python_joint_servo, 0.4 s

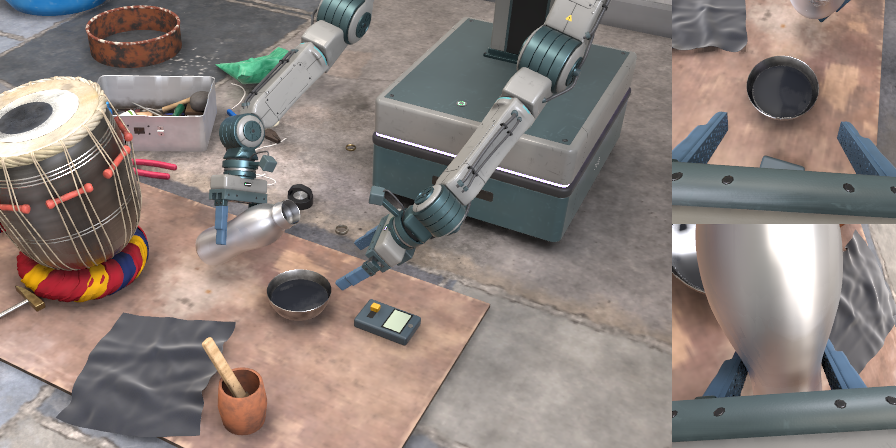R joints 17 11 56 41 -42 -100, 661 -304 119, 57 27 -77, 81 -30 50, 67. L joints 31 -12 35 39 -58 -91, 643 -58 147, 14 -69 -71, -98 -21 0, 110. Torso joints 287. Camera 1726 506 1137, -70 -39 -59, -49 87 0
right.servo_j([0.292, 0.192, 0.973, 0.711, -0.733, -1.748])
right.gripper.move(0.067)
left.servo_j([0.543, -0.217, 0.614, 0.675, -1.017, -1.594])
left.gripper.move(0.110)
torso.move(0.287)

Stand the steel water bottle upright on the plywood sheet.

right.servo_j([0.263, 0.228, 1.003, 0.939, -0.805, -1.787])
right.gripper.move(0.057)
left.servo_j([0.543, -0.217, 0.615, 0.675, -1.018, -1.594])
